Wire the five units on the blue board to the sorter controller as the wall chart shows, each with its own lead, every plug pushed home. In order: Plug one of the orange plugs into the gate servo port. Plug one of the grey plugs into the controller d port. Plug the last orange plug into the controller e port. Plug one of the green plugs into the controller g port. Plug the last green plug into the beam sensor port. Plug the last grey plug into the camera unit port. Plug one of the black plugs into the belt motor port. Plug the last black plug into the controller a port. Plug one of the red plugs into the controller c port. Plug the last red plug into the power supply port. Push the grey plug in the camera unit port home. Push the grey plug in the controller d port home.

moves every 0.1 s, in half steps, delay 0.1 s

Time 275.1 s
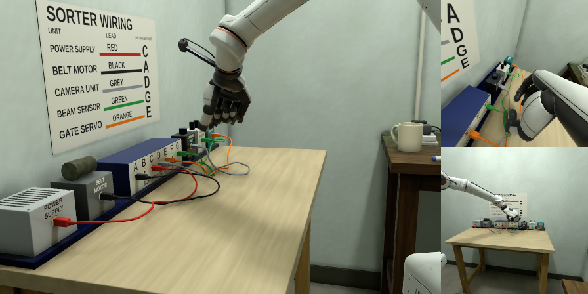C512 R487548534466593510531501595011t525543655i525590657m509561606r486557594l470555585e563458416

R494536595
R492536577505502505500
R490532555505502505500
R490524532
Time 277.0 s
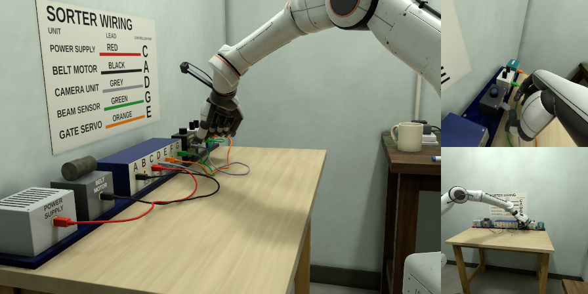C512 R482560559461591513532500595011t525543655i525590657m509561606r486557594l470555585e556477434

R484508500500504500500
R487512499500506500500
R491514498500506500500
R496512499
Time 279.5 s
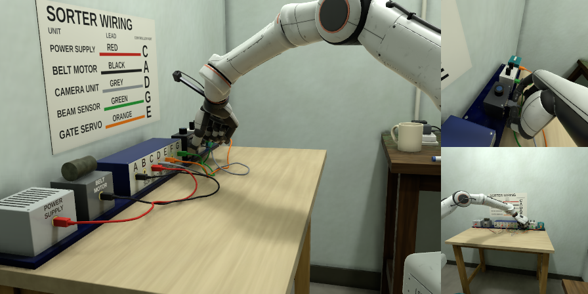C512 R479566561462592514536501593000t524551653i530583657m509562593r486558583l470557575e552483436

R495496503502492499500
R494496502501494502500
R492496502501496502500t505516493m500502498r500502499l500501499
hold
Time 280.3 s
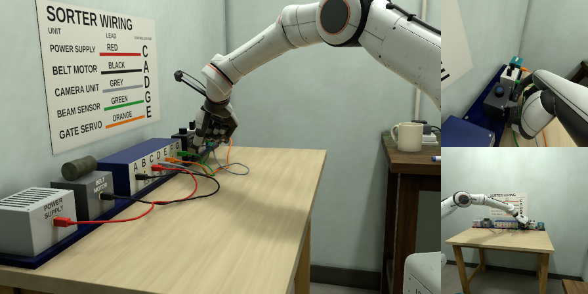C512 R478565562462591514535500594001t523552653i530583657m509564589r485561580l469559572e552483437

R489496497500510500500
R487496497
R485496500502502499500
R485496500501502498500
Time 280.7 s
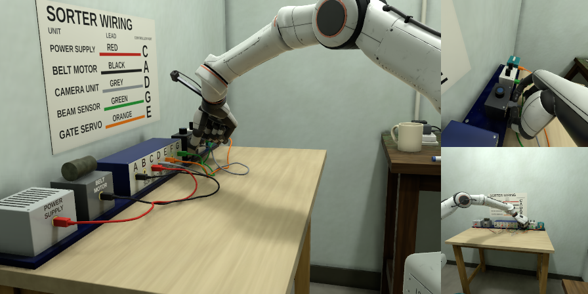C512 R478565561462591516541501591001t523551653i530582656m509564589r485561579l469559572e551484437

R485496500499504498500t504517492
R484496500500504500500
R484496500502504499500
R484498500502504499500
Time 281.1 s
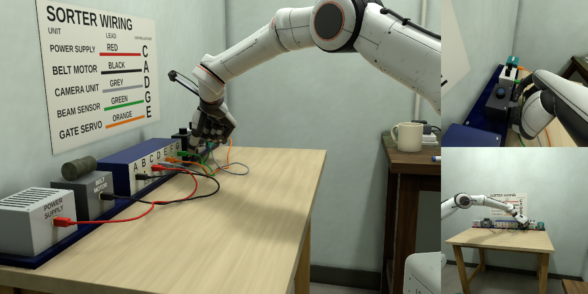C512 R477565562463591518544501590001t521551652i530582656m509564589r485561579l469559572e550486437

hold
R492496500500490500500
R498496499499482498500
R498496499501486498500
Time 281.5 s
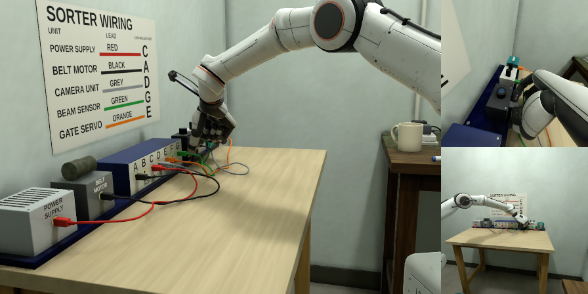C512 R477565562462591517541501591001t520551652i530582656m509564589r485561579l469559572e550486437

hold
hold
R499496496500498500500t504513494i499484491
R503496495t501504499i499495498
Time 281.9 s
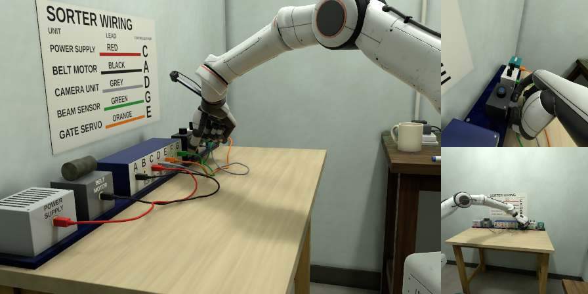C512 R477565562462591516538500592001t521551652i530582657m509564589r485561579l469559572e551484437

Rt500499500i501500500
Rt500499500i502501500
Rt500498499i501501499
R501496498t500498499i500502499
R507480496t500494500i499506499m500499503r500499502l500499502
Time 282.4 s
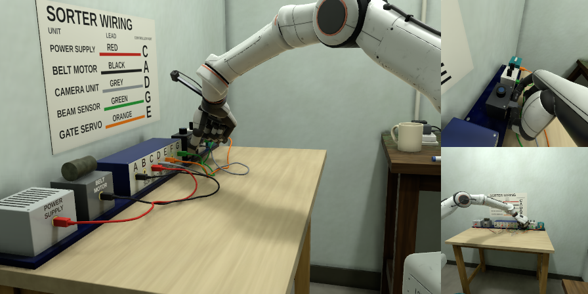C512 R477565561462591515537500593004t521549653i530585657m509564589r485561579l469559572e551484437

R514460492t502493502i498508500m500499508r500500505
R528442472499498498500i496506500m500499508r500497508l501497507
R538436448t502497501i496502500m500500509r500499504l501499504
R541438429499498496500t502499501m500499508r501496506l501498507
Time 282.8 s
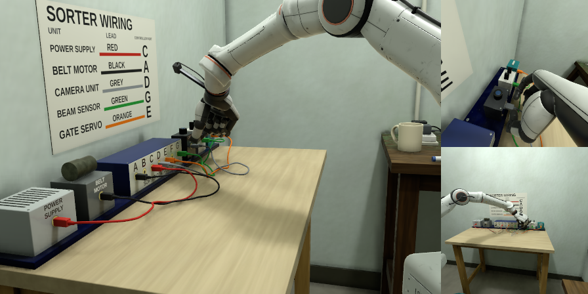C512 R480558559463592515537500593014t522542654i528593657m509563596r485560585l468558576e554477433

R538452417497496495500i498499500m500499507r500498507l501499506
R532464413497496495500t501500500r500499506
R529468409497496495500
R529472407494496493500l501500501
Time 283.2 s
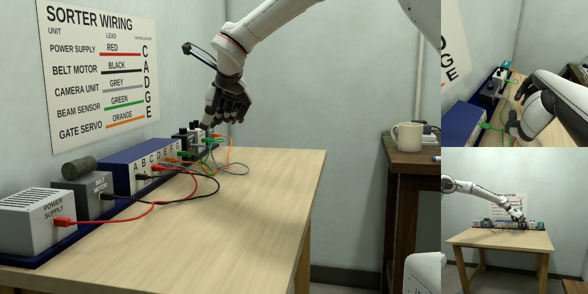C512 R488547542464592514535499594015t524541655i524593657m509562605r486557593l469556584e562460419

R530476405494496493500
R530478403497496495500
R530480405497496495500
R526484419
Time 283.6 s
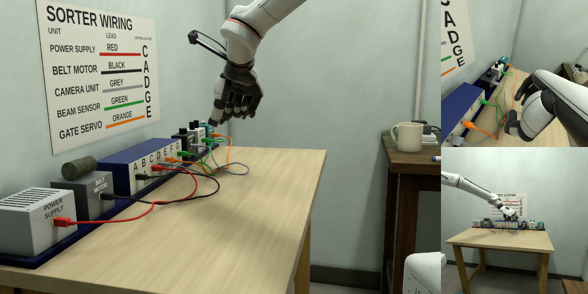C512 R495542521467594512532499595014t524541654i524593657m509562605r486557593l470556584e571449404

R520490437495498497500
R515494457495498497500
R509496473
hold
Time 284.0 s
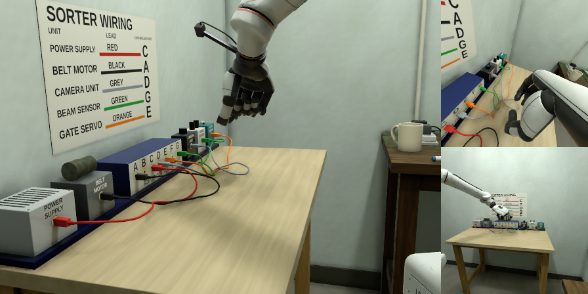C512 R500539507468594511531499595015t524541654i524593657m509562605r486557593l470556584e578444394

hold
R502498499
hold
Ri500501500
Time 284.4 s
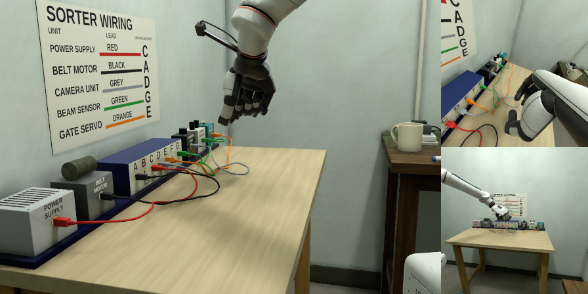C512 R500539506469595510531500595015t524541654i524593657m509562605r486557593l470556584e578444394

Rt518506504i500508504m500500507r500500502
Rt550532499i496550511m498515546r500500524l501497507
Rt564557483i501586498m495577572r495538569l495509540
Rt547575462i513589477m497640537r489611564l482558562
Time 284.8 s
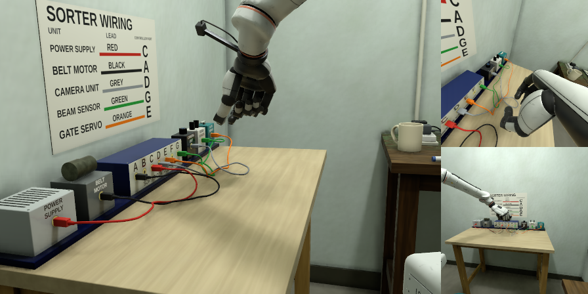C512 R500539506469595510531500595014t548551659i523611665m508562622r486556601l470554587e578444394

Rt507575451i514549477m500633487r491637517l468608531
Rt486549465i511516488r495601474l479603492
Rt488520485i504508492m501515488r501526486l493544485
Rt496498504i497492509m500491508r500502498l499510492
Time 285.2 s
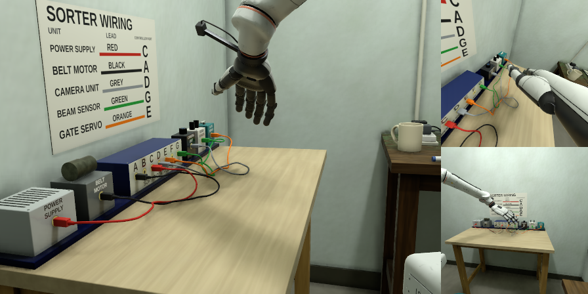C512 R500539506469595510531500595041t589642607i536696645m506713650r475693651l442657636e578444394

Rt496478516i487449534m499437530r502464520l501490507
Rt483459520i487401539m500374505r505406514l510448517
Rt467444510i494396521m503371450r509373465l523400491
Rt456442493i500426500m504424434r508409429l523409449
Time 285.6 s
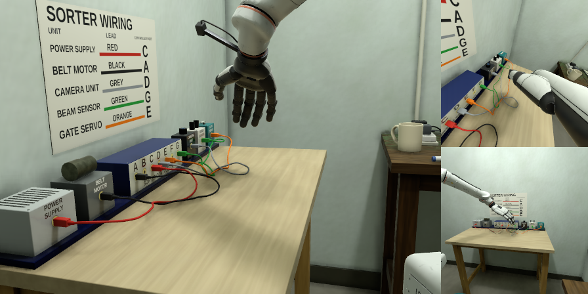C512 R500539506469595509531501595000t577623623i524644678m505637678r478648669l445645642e578444394

Rt468460491r504466441l506452445
Rt484481492i501487497m500496489r501496477l507492466
Rt494496496m500499492r500500491l504500492
R498500499t498498498i500497499m500501493l502501495
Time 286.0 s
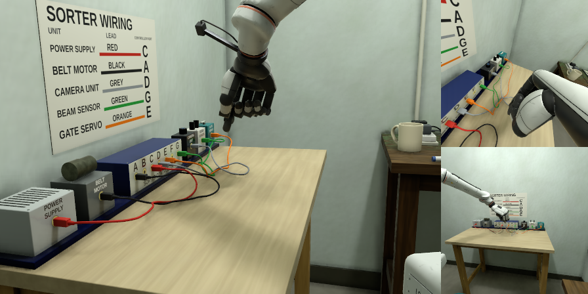C512 R500539506469595510531500595000t534565617i524571678m509561612r486557600l467554590e578444394

R481502499t498498498
R461506500t498499499
R435520503501500502500t498500499l500500499
R416536504503500505500t498500500
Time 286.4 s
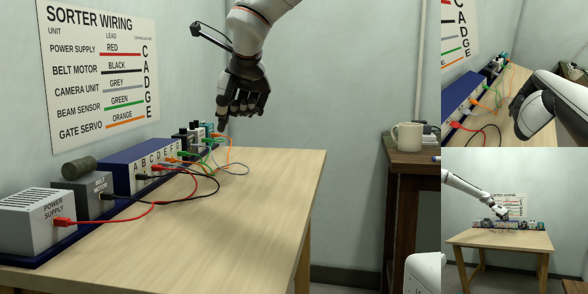C512 R496540506469595510531500595000t532562614i525567677m509562606r486557594l469555585e576445396

R412548503504500507500
R418552502502500508500
R435550503502500506500
R455542504503500505500
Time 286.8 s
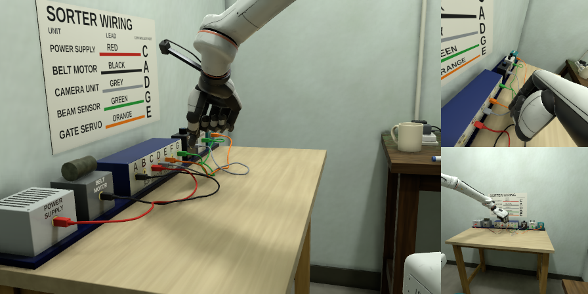C512 R477550507466593511531501595000t530562614i525567677m509562606r486557594l469555585e563451403

R471530501
R488518501501500504500
R496506501
hold
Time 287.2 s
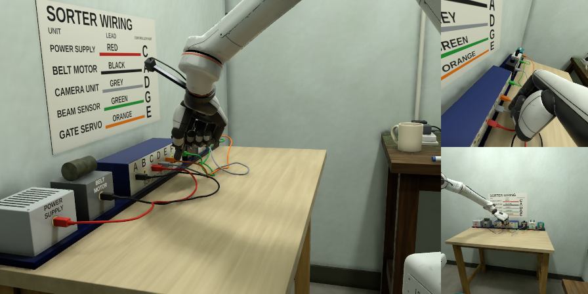C512 R469557508464592512531500595000t530562614i525567677m509562606r486557594l469555585e558455406

hold
hold
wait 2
R504498499
hold
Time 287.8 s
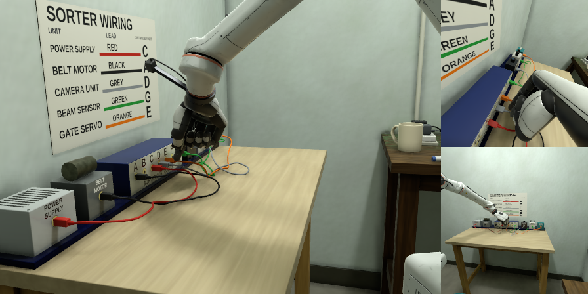C512 R469558508463592512531500595000t530562614i525567677m509562606r486557594l469555585e558456407

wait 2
R502500499
R503504503
R502506506
R500506506
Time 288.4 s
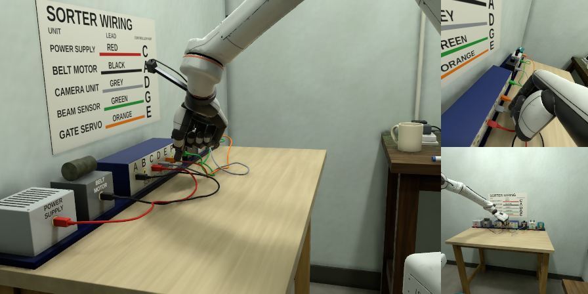C512 R469558509463592512531500595000t530562614i525567677m509562606r486557594l469555585e557456407

R499506504
R499506502
R498506501
R496506499
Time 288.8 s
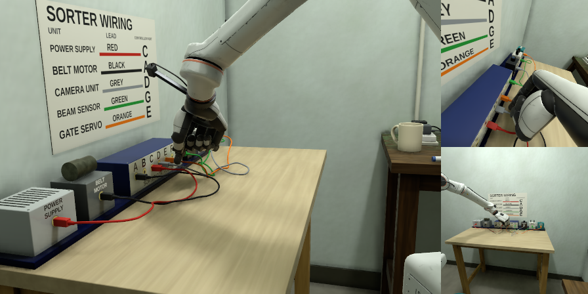C512 R469560510463592511531501595000t530562614i525567677m509562606r486557594l469555585e556457408

R496506499
R496502499
R498498499
R498498499
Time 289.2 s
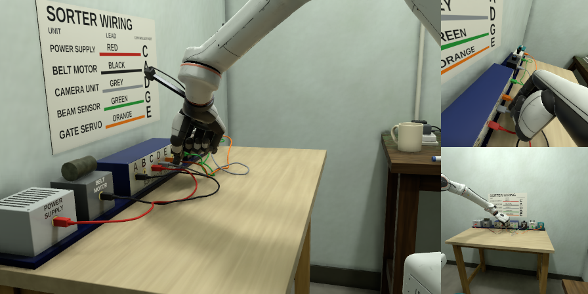C512 R468562510463592512531500595000t530562614i525567677m509562606r486557594l469555585e555458409

R498498499
hold
R499496498
R498498501
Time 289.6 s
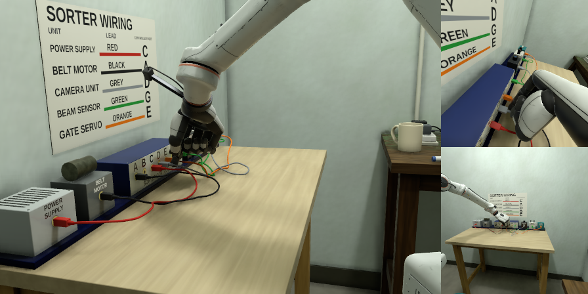C512 R467562510463592512531500595000t530562614i525567677m509562606r486557594l469555585e555458409

R498498501
hold
R499496498
hold
R498498499
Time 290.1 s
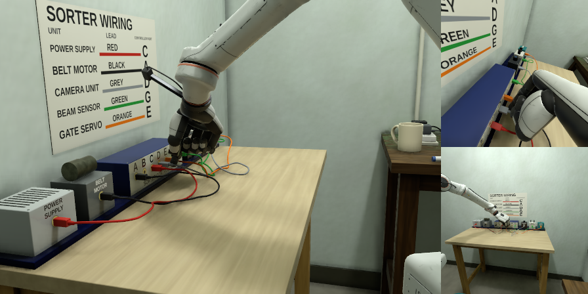C512 R466562510463592512531500595000t530562614i524567677m509562606r486557594l469555585e554458409

hold
R498498499
Ri500501500
hold
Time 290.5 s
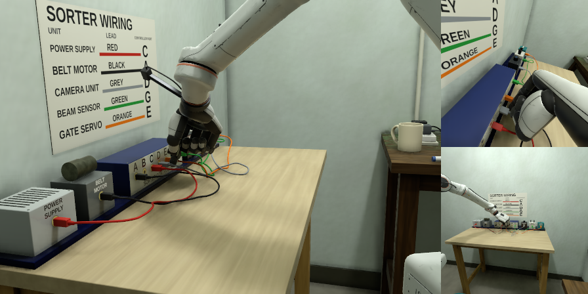C512 R466562511463592512531500595000t530562614i524568677m509562606r486557594l469555585e554459409

hold
Ri499504501
R503498497
R507498496
R509498495i499505502
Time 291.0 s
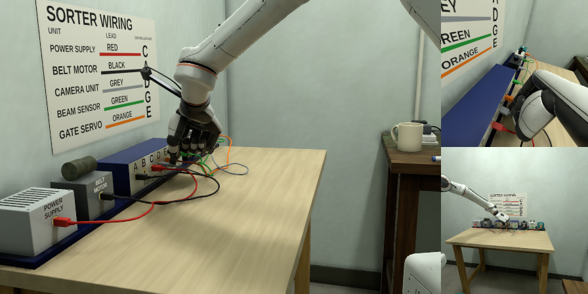C512 R466562510463592512531500595000t530562614i525566676m509562606r486557594l469555585e554459409

R509496494
R507496494i500501500
hold
R501498496
